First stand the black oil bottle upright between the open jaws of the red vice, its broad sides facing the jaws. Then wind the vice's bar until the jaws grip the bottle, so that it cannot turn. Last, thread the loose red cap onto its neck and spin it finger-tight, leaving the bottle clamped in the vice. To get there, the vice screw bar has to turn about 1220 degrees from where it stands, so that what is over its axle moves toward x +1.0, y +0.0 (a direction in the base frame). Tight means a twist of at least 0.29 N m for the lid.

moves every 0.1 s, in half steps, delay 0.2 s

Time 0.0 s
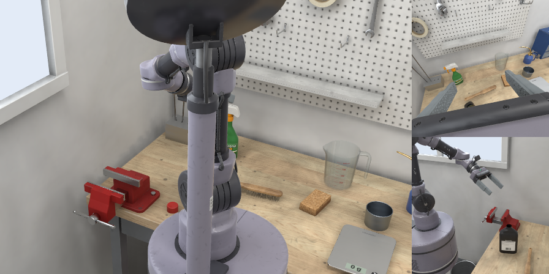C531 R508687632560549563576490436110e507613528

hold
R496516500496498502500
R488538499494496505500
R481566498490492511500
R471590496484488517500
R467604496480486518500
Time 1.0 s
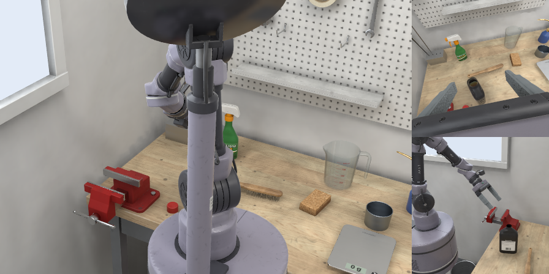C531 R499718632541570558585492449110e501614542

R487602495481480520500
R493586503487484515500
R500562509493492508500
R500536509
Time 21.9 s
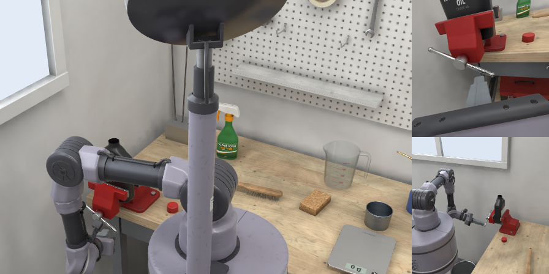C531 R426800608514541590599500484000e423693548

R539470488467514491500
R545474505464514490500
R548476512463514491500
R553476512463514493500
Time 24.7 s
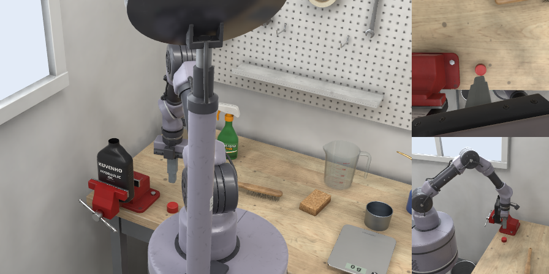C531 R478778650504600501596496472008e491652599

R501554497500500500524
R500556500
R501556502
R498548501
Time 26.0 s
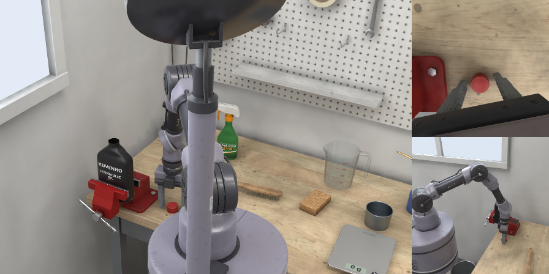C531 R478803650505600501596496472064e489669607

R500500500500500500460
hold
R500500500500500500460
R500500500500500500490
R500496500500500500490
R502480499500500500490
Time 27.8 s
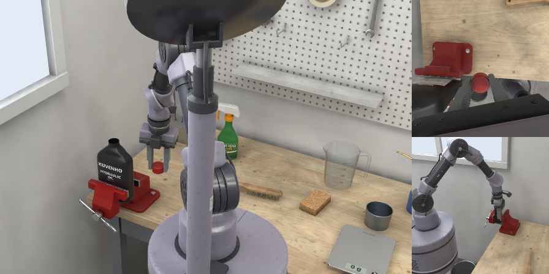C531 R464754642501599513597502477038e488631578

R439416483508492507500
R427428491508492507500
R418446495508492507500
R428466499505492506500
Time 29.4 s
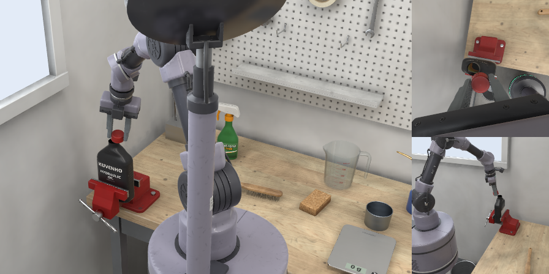C531 R435729641491597523599512489038e482626568

R485508520
R491508518
R495504513
R495506509497500499500
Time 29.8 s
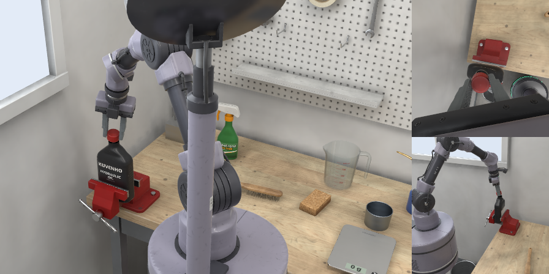C531 R432731646491597523599511488038e480630572

R495506507490500494500
R495508507484500490500
R496510506479500488500
R497510504479500488500
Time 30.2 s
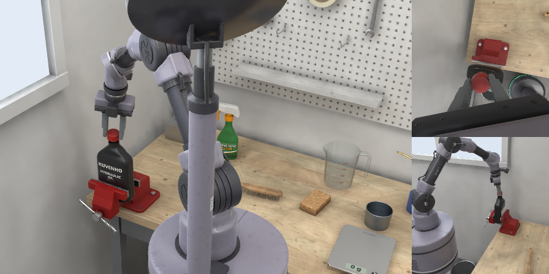C531 R432732647496598517599506488038e477634576

R496510502485500492500
R498506501492500497500
R500502500497500499500
hold
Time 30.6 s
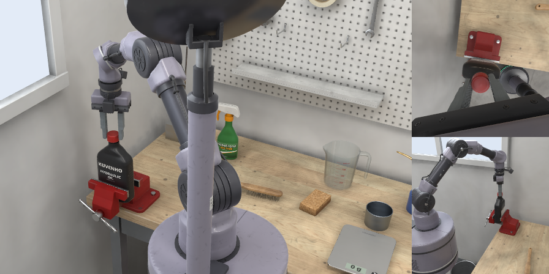C531 R431734648504600502599496487038e473641582

hold
R500506500
R500512500
R500512500
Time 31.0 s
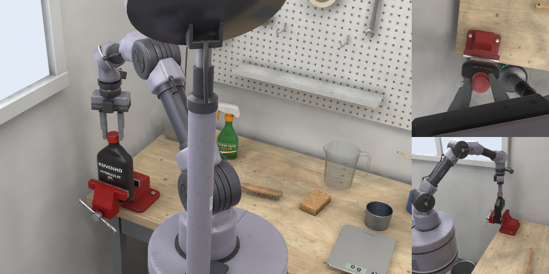C531 R431735648505600502599496487038e473641582

R500508500500506500500
R498506501500542500500
R498506501500584500500
R498506501500602500500
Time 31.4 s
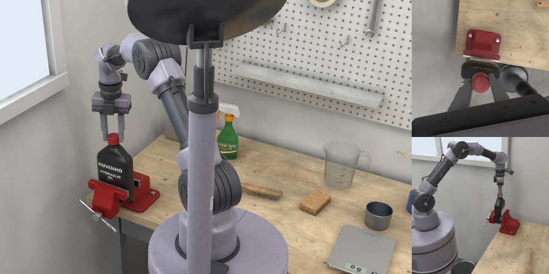C531 R432736648504600502598496481038e473641583

R498504501500604500500
R498504501500604500500
R498504501500604500500
R497502499500604500500
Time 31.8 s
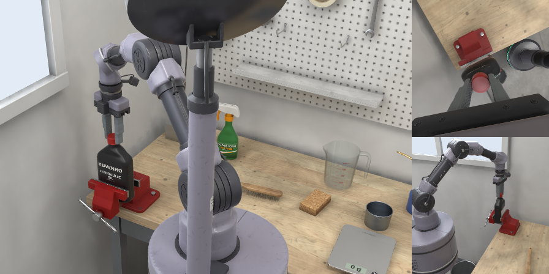C531 R434736649504600498559496419038e473641582

R497502499500604500500
R497502499500606500500
R498502501500606500500
R496502502501604502500
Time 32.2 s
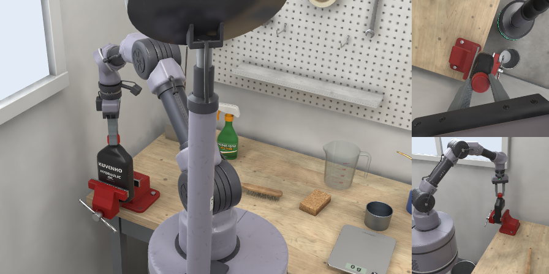C531 R436736648502600496484496401038e473641582

R496502502501604502500
R496500502501604502500
R497500504501604502500
R497500504501604502500
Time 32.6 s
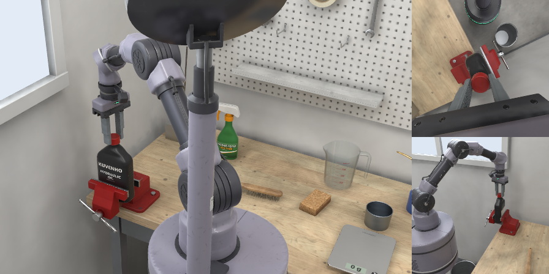C531 R437736645498600496413496450038e473641582

R497500504501604502500
R499500503501606502500
R499500503501606502500
R499500503501604502500
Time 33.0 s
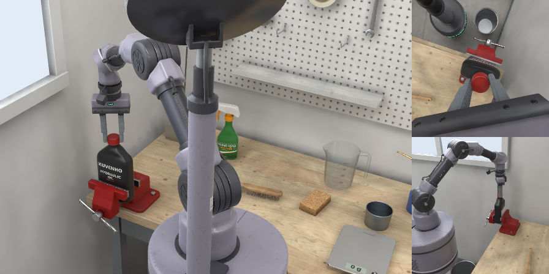C531 R436736643496600498401496517038e473641583

R499500503501604502500
R499498503503604501500
R499498503503604501500
R499498503501602502500
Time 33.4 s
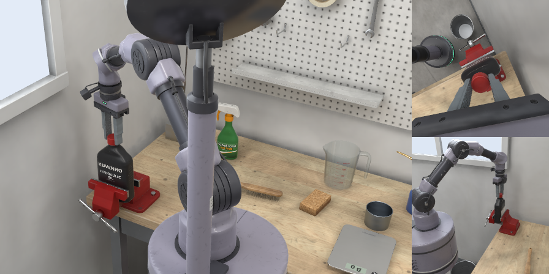C531 R434737642496600502444496582038e473641583

R499498503500596500500
R498498501502560499500
R500498500503524501500
hold
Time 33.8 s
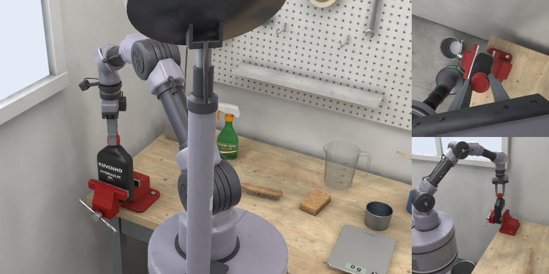C531 R432737643499600504513496599038e473642583

hold
R500498500500504500532
hold
hold
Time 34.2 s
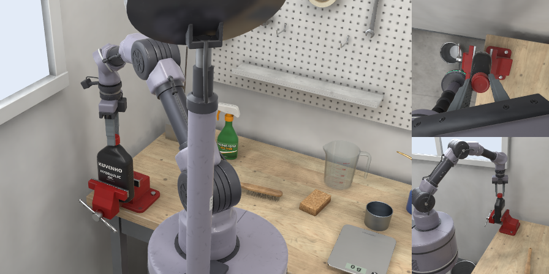C531 R432737643498600504514496599038e473642583

hold
hold
hold
R500496500
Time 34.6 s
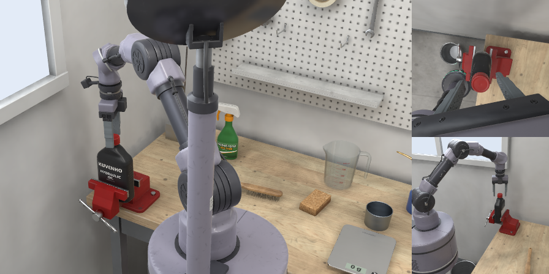C531 R432736643499600504515496599070e473641583

R501478497
R505458491503500501500
R517442476506500504500
R530432457512500507500
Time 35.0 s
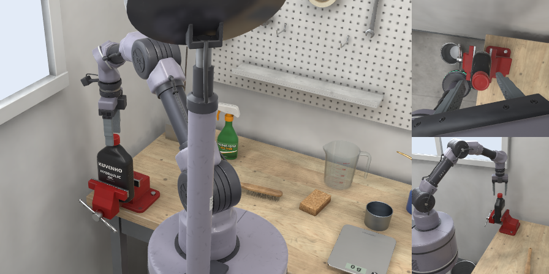C531 R432732642498600505516495599070e474639581

R539438442516500510500
R539450433519500511500
R532464442516500510500
R523474460510500506500
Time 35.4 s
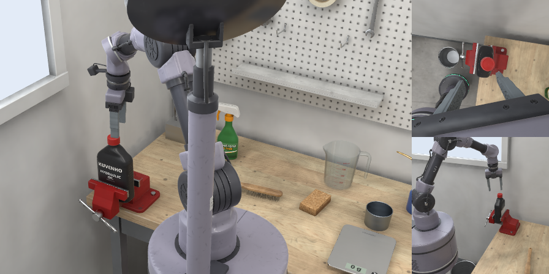C531 R440719631490598518516484597070e486623562

R513488481
hold
hold
R500500500
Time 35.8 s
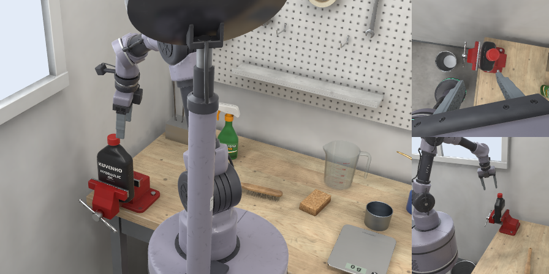C531 R443716625487597522517480596070e491618554

hold
hold
hold
hold
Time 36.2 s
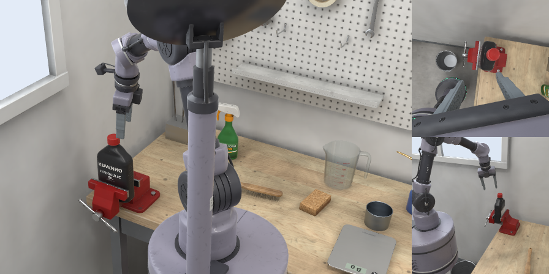C531 R443716625488597522517480597070e491618554

hold
hold
hold
hold
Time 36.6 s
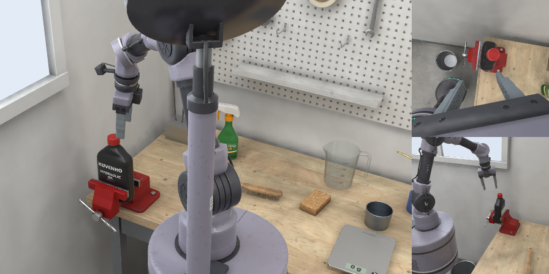C531 R443716625488597522517480597070e491618554

hold
hold
hold
hold
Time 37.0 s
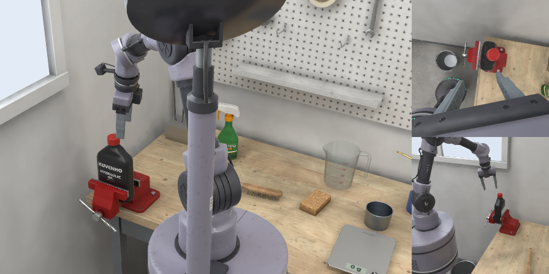C531 R443716625488597522517480597070e491618554

done
